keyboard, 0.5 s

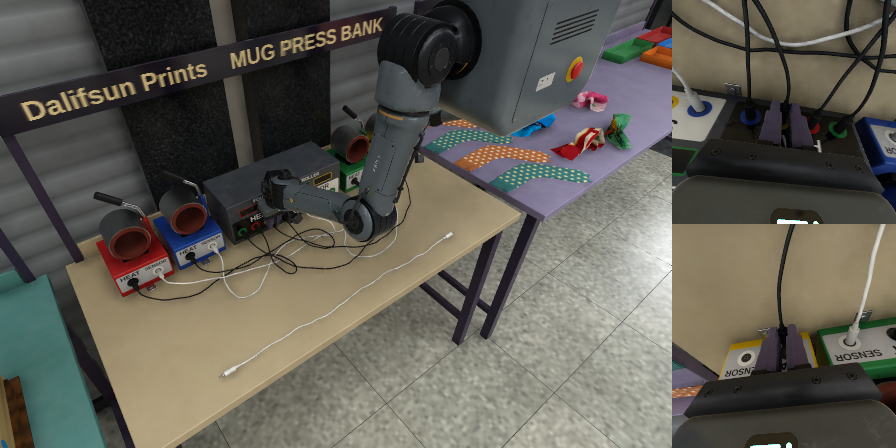R 224 880 1308, -16 97 20, -80 0 -61, 13. L -198 880 1001, -21 94 27, -80 0 -61, 13. Base. Camera 1730, 0 66 75, 100 0 0

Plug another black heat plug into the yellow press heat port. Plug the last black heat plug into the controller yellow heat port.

R> x13 L> a5 r1 w6 x13
